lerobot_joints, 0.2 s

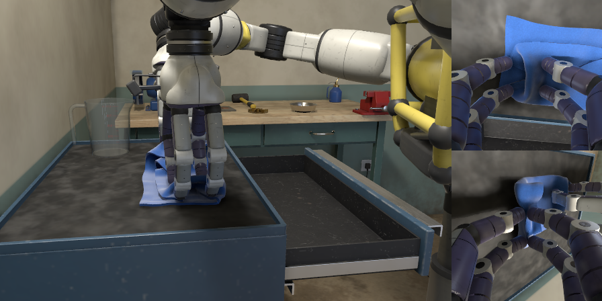R joints 99 28 -89 90 126 -70 -50, 669 28 1044, -19 58 -79, -25 75 61, 2, tips 30 -15 233, 29 13 233, -29 13 233, -29 -12 233. L joints 120 36 -110 112 -68 80 5, 592 204 993, 0 0 -100, 43 -90 0, 50, tips 29 38 235, 29 -38 235, -29 -38 235, -29 38 235. Torso joints 571. Camera 404 945 1242, 16 -96 -24, -99 -16 0
{"right_j1.pos": 98.9, "right_j2.pos": 28.0, "right_j3.pos": -88.7, "right_j4.pos": 89.5, "right_j5.pos": 126.0, "right_j6.pos": -70.0, "right_j7.pos": -50.3, "right_grip.pos": 1, "right_thumb_x.pos": 29.5, "right_thumb_y.pos": -14.6, "right_thumb_z.pos": 233.1, "right_index_x.pos": 29.5, "right_index_y.pos": 13.1, "right_index_z.pos": 233.5, "right_middle_x.pos": -29.5, "right_middle_y.pos": 13.5, "right_middle_z.pos": 233.2, "right_ring_x.pos": -29.5, "right_ring_y.pos": -11.7, "right_ring_z.pos": 233.1, "left_j1.pos": 120.3, "left_j2.pos": 36.5, "left_j3.pos": -109.8, "left_j4.pos": 112.5, "left_j5.pos": -68.0, "left_j6.pos": 80.5, "left_j7.pos": 5.3, "left_grip.pos": 25, "left_thumb_x.pos": 29.4, "left_thumb_y.pos": 37.8, "left_thumb_z.pos": 234.5, "left_index_x.pos": 29.5, "left_index_y.pos": -38.0, "left_index_z.pos": 235.0, "left_middle_x.pos": -29.5, "left_middle_y.pos": -38.1, "left_middle_z.pos": 234.8, "left_ring_x.pos": -29.5, "left_ring_y.pos": 37.9, "left_ring_z.pos": 234.6, "t1.pos": 570.7}

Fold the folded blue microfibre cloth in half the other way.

{"right_j1.pos": 98.9, "right_j2.pos": 28.0, "right_j3.pos": -88.7, "right_j4.pos": 89.5, "right_j5.pos": 126.0, "right_j6.pos": -70.1, "right_j7.pos": -50.3, "right_grip.pos": 0, "right_thumb_x.pos": 29.5, "right_thumb_y.pos": -6.4, "right_thumb_z.pos": 229.6, "right_index_x.pos": 29.5, "right_index_y.pos": -0.9, "right_index_z.pos": 227.5, "right_middle_x.pos": -29.5, "right_middle_y.pos": 0.3, "right_middle_z.pos": 227.5, "right_ring_x.pos": -29.5, "right_ring_y.pos": 0.2, "right_ring_z.pos": 227.4, "left_j1.pos": 120.3, "left_j2.pos": 36.6, "left_j3.pos": -109.9, "left_j4.pos": 112.7, "left_j5.pos": -68.1, "left_j6.pos": 80.3, "left_j7.pos": 5.5, "left_grip.pos": 23, "left_thumb_x.pos": 29.4, "left_thumb_y.pos": 35.8, "left_thumb_z.pos": 233.5, "left_index_x.pos": 29.5, "left_index_y.pos": -34.0, "left_index_z.pos": 234.0, "left_middle_x.pos": -29.5, "left_middle_y.pos": -34.1, "left_middle_z.pos": 233.9, "left_ring_x.pos": -29.5, "left_ring_y.pos": 34.9, "left_ring_z.pos": 233.6, "t1.pos": 570.7}
